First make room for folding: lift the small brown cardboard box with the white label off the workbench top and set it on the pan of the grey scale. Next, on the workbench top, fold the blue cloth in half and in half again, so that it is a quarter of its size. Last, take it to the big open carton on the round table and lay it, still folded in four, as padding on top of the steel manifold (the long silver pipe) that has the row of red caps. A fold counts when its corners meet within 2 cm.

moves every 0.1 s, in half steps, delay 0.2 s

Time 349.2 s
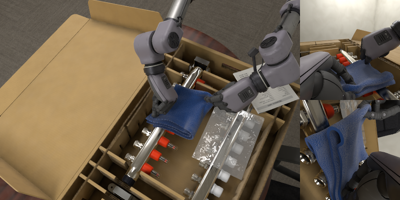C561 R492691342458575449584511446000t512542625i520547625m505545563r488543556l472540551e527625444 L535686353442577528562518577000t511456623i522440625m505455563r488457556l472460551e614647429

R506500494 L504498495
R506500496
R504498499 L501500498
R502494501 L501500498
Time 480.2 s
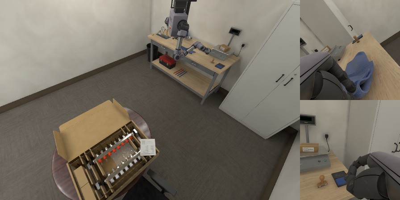C549 R705720668522583551598480491000t533578594i526610621m505540564r489537559l473536554e597721641 L656777847530592476428539558000t511462625i521450625m505455563r488457556l472460551e585678849

L494510506
hold
hold
hold
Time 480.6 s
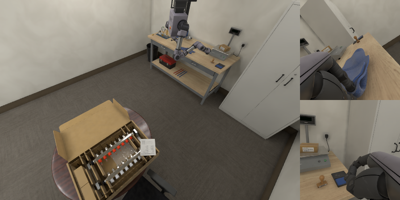C549 R705720668522583551598480491000t533578594i526610621m505540564r489537559l473536554e597721641 L652784850533590473429543556000t511462625i521450625m505455563r488457556l472460551e588688844

hold
L500500500
Lt505483494
L500498502t504492497i499507497m500500502r500501502l500500502
L498496504t504507499i501488501m500501506r500501505l500502505
L496494504t504518500i502475501m500503509r500503507l501503506
L494494504t504521500i503475499m500501508r500501506l501502506
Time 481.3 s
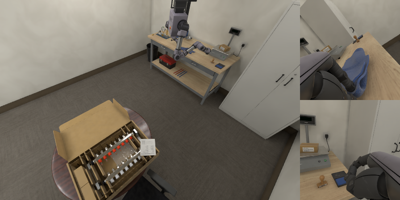C549 R705720668522583551598480491000t533578594i526610621m505540564r489537559l473536554e597721641 L652784850533591473429542556000t511462625i521450626m505455563r488457556l472460551e588688844

L496492506t501515500i502484499m500500506r500501505l500500504
L496488506t500506500i501495499r500501504
L494482508
L494474508502502500500i500501500
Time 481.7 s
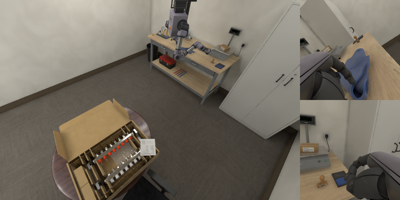C549 R705720668522583551598480491000t533578594i526610621m505540564r489537559l473536554e597721641 L651782851533591473429542557024t515481624i523426625m505457573r489459564l473463559e587686845

L500450502508510504500t500499500
L508432492516520508500
L518440474520528512500
L525466454520528512500
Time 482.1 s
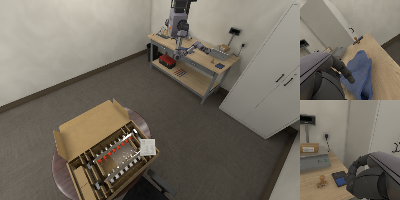C549 R705720668522583551598480491000t533578594i526610621m505540564r489537559l473536554e597721641 L651777853531592475430540559026t515482624i523425625m505457574r489460566l473462559e586679849

L533484438520530514500
L535494436520530514500
L539498434520530514500
L539500432522528512500
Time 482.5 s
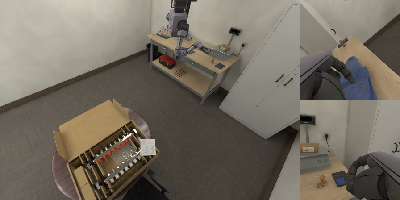C549 R705720668522583551598480491000t533578594i526610621m505540564r489537559l473536554e597721641 L655768845519597484441524577025t515482624i523426625m505457574r489460566l473462559e590662857

L541500432522528512500
L541502434522528512500
L541504436524528512500
L541504438524528512500
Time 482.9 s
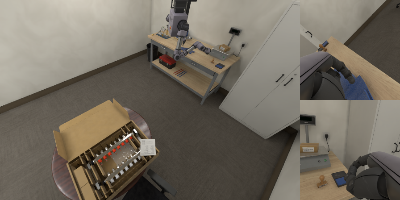C549 R705720668522583551598480491000t533578594i526610621m505540564r489537559l473536554e597721641 L662768831508600495457508590025t515482624i523426625m505457574r489460566l473462559e589670854

L541502436524528512500
L537502438522526512500
L522502460516516508500
L508502484
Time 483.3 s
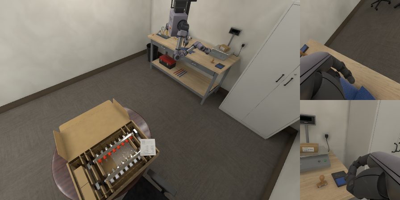C549 R705720668522583551598480491000t533578594i526610621m505540564r489537559l473536554e597721641 L670769819500599510476490597025t515482624i523426625m505457574r489460566l473462559e590697837

L498502502502502502500
hold
hold
hold
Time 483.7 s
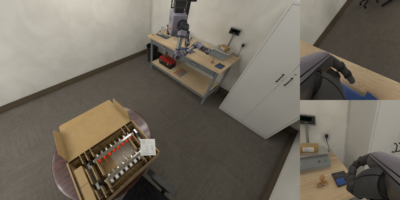C549 R705720669522583551598480491000t533578594i526610621m505540564r489537559l473536554e597721641 L673769814498598518483482597025t515482624i523426625m505457574r489460566l473462559e594707826

hold
L498500500
hold
hold
hold
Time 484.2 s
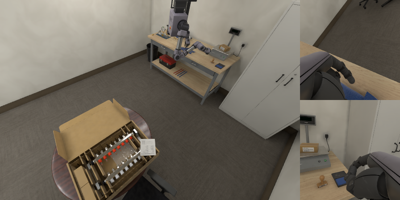C549 R705720668522583551598480491000t533578594i526610621m505540564r489537559l473536554e597721641 L673769814498598517483483597025t515482624i523426625m505457574r489460566l473462559e594707826

L500528494514502498500
L498554488526502496500
L496566482522502496500
L496560494
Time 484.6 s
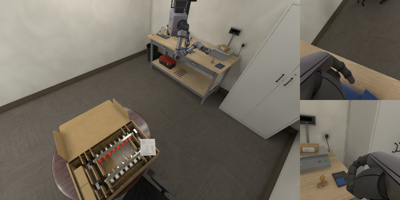C549 R705720669522583551598480491000t533578594i526610621m505540564r489537559l473536554e597721641 L673772814499597523484477596025t515482624i523426625m505457574r489460566l473462559e593709824

L498550506
L498540506
L498524506
L500512508
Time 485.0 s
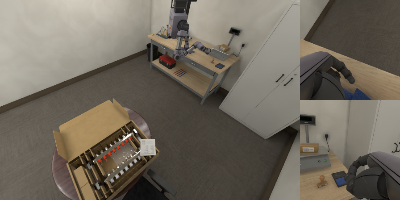C549 R705720668522583551598480491000t533578594i526610621m505540564r489537559l473536554e597721641 L672784813500596530484471594025t515482624i523426625m505457574r489460566l473462559e594716810

hold
hold
hold
L498502502t500498500
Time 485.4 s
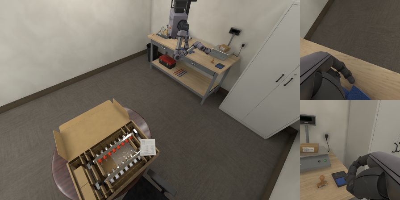C549 R705720668522583551598480491000t533578594i526610621m505540564r489537559l473536554e597721641 L672786814500595530484471594025t515482624i523426625m505457574r489460566l473462559e594717810

Lt500495500i500504500
L498500504
L498500504t500495500
L498500504t500496500i500504500
L498502504t500496500
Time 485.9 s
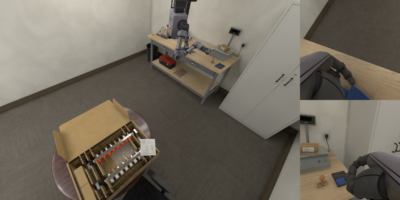C549 R705720668522583551598480491000t533578594i526610621m505540564r489537559l473536554e597721641 L672786815500595530484471594019t515477624i523429625m505457574r489460566l473462559e594717810

Lt500496500i500503500
L498500504t500496500i500504500
L498500504t500495500
Lt500496500i500504500
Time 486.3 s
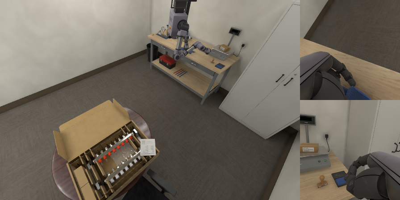C549 R705720668522583551598480491000t533578594i526610621m505540564r489537559l473536554e597721641 L672786815500595530484471594013t515473625i522433625m505457574r489460566l473462559e594716811

L500502502t500496500i500504500
Lt500495500i500504500
L500500500i500504500
Lt500495500i500504500
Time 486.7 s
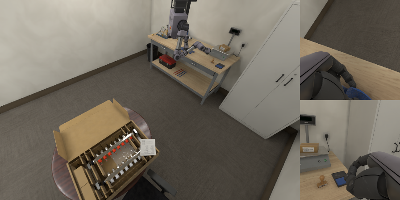C549 R705720668522583551598480491000t533578594i526610621m505540564r489537559l473536554e597721641 L671787816500595530484471594006t515468625i522438625m505457574r489460566l473462559e594716812

Lt500495500i500504500
Lt500495500i500504500
Lt500494500i500504500
L500498500t500494499i500505500
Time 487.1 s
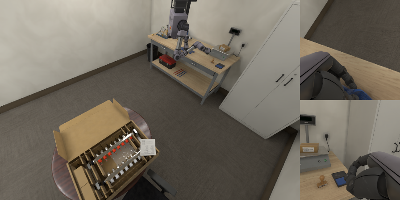C549 R705720668522583551598480491000t533578594i526610621m505540564r489537559l473536554e597721641 L671787816500595530484471594000t515463625i521442625m505457574r489460566l473462559e594716812

L500488504t500492500i500506500
L500476508i499507499
L500466512t500494499i499509498
L500462514t501489497i499512497m500500499r500500499
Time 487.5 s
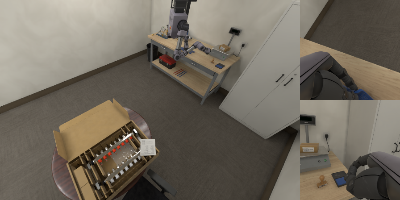C549 R705720668522583551598480491000t533578594i526610621m505540564r489537559l473536554e597721641 L671785816500595530484471594000t515460626i521443627m505457574r489460566l473462559e593716812

L498474508t502483495i499517494m500500497r500500497l500500498
Lt502477492i498520492
Li498520492m500500497r500500497l500500497
Lm500500497r500500497
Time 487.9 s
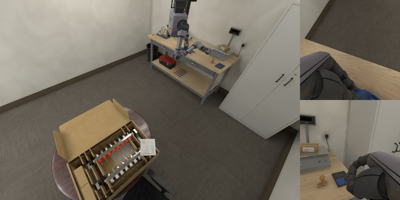C549 R705720669522583551598480491000t533578594i526610621m505540564r489537559l473536554e597721641 L671779818500595530484471594000t514460626i521446626m505457572r489460564l473462558e592712818

L502500502m500500497l500500498
Lm500500497r500500497l500500498
Lm500500497r500500497l500500498
Lm500500497l500499498
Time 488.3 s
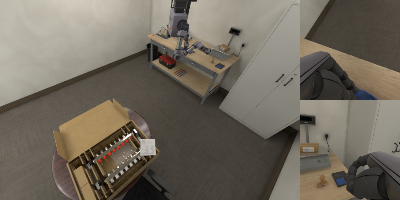C549 R705720668522583551598480491000t533578594i526610621m505540564r489537559l473536554e597721641 L671779818500595530484471594000t512460626i521448626m505457569r489460561l473462556e592712818

Lm500500497r500499498l500499498
Lm500500497r500499498l500499498
Lm500499498l500499498
Lm500499498r500499499
